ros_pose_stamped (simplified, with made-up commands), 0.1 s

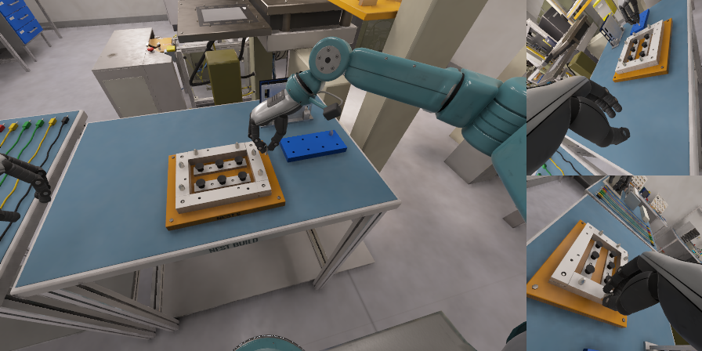R 540 -121 93, 0 3 -100, 26 96 3, 3, tips 15 37 124, 24 56 125, 6 55 125. L 450 320 136, 2 -3 -100, -70 71 -4, 29, tips 15 -25 124, 23 -69 125, 6 -69 126. Base. Head -14 50. Camera 164 -19 445, 63 -16 -76, -24 -97 0
right_pose: {position: {x: 0.5396, y: -0.1210, z: 0.0930}, orientation: {x: 0.133, y: 0.991, z: 0.016, w: 0.000}}
right_gripper: {position: 0.0029}
right_thumb: {thumb_x: 0.0146, thumb_y: 0.0374, thumb_z: 0.1242}
right_index: {index_x: 0.0242, index_y: 0.0557, index_z: 0.1251}
right_middle: {middle_x: 0.0058, middle_y: 0.0550, middle_z: 0.1252}
left_pose: {position: {x: 0.4503, y: 0.3198, z: 0.1364}, orientation: {x: -0.381, y: 0.924, z: -0.018, w: 0.006}}
left_gripper: {position: 0.0292}
left_thumb: {thumb_x: 0.0151, thumb_y: -0.0248, thumb_z: 0.1244}
left_index: {index_x: 0.0234, index_y: -0.0689, index_z: 0.1251}
left_middle: {middle_x: 0.0063, middle_y: -0.0690, middle_z: 0.1256}
base: {forward: 0.0000, left: 0.0000, turn_left: 0.000}
head: {pan: -0.243, tilt: 0.871}

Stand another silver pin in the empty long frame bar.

right_pose: {position: {x: 0.5121, y: -0.0628, z: 0.0963}, orientation: {x: 0.117, y: 0.993, z: 0.020, w: -0.001}}
right_gripper: {position: 0.0000}
right_thumb: {thumb_x: 0.0150, thumb_y: 0.0438, thumb_z: 0.1223}
right_index: {index_x: 0.0231, index_y: 0.0516, index_z: 0.1236}
right_middle: {middle_x: 0.0057, middle_y: 0.0524, middle_z: 0.1241}
left_pose: {position: {x: 0.4503, y: 0.3199, z: 0.1364}, orientation: {x: -0.381, y: 0.924, z: -0.018, w: 0.006}}
left_gripper: {position: 0.0293}
left_thumb: {thumb_x: 0.0153, thumb_y: -0.0248, thumb_z: 0.1244}
left_index: {index_x: 0.0236, index_y: -0.0691, index_z: 0.1256}
left_middle: {middle_x: 0.0062, middle_y: -0.0691, middle_z: 0.1256}
base: {forward: 0.0001, left: -0.0001, turn_left: 0.000}
